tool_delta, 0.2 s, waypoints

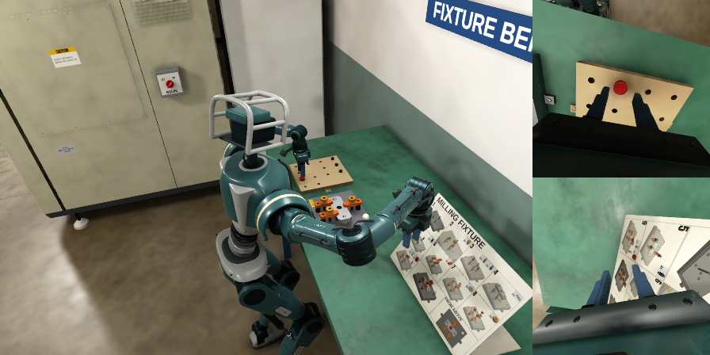R 370 902 868, 0 100 0, 81 0 59, 38. L 59 1017 1479, 1 100 0, -18 0 98, 42. Base. Camera 1085, -6 57 82, 99 11 0

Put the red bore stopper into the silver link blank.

R500500500501500499500 L499501504500500500500 B500500500
